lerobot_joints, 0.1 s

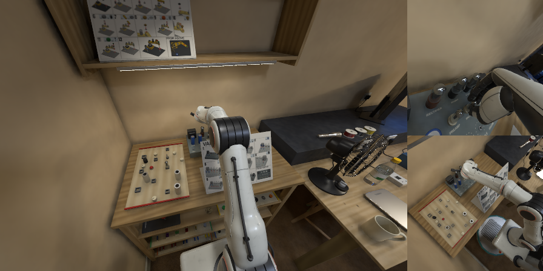R joints 4 36 79 -64 54 71, 797 -173 932, 9 -9 -99, 51 -85 12, 10, tips 21 51 176, 35 79 179, 9 84 178, -14 62 79, -31 60 72. Torso joints 465. Base. Camera 26 133 1545, 77 -21 -61, -27 -96 0
{"j1.pos": 4.4, "j2.pos": 36.4, "j3.pos": 79.1, "j4.pos": -64.1, "j5.pos": 54.1, "j6.pos": 71.1, "grip.pos": 7, "thumb_x.pos": 20.8, "thumb_y.pos": 50.9, "thumb_z.pos": 176.3, "index_x.pos": 35.5, "index_y.pos": 79.1, "index_z.pos": 178.7, "middle_x.pos": 8.5, "middle_y.pos": 84.3, "middle_z.pos": 178.4, "ring_x.pos": -14.5, "ring_y.pos": 61.5, "ring_z.pos": 79.2, "little_x.pos": -31.5, "little_y.pos": 59.6, "little_z.pos": 71.9, "t1.pos": 464.6, "forward.pos": 0.0, "left.pos": 0.0, "turn_left.pos": 0.0}

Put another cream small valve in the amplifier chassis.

{"j1.pos": 4.4, "j2.pos": 36.4, "j3.pos": 79.2, "j4.pos": -64.1, "j5.pos": 54.0, "j6.pos": 71.2, "grip.pos": 8, "thumb_x.pos": 20.8, "thumb_y.pos": 49.9, "thumb_z.pos": 176.3, "index_x.pos": 35.5, "index_y.pos": 81.1, "index_z.pos": 178.7, "middle_x.pos": 8.5, "middle_y.pos": 86.3, "middle_z.pos": 178.4, "ring_x.pos": -15.0, "ring_y.pos": 61.4, "ring_z.pos": 79.6, "little_x.pos": -30.9, "little_y.pos": 59.6, "little_z.pos": 72.0, "t1.pos": 464.7, "forward.pos": -0.1, "left.pos": 0.1, "turn_left.pos": 0.0}
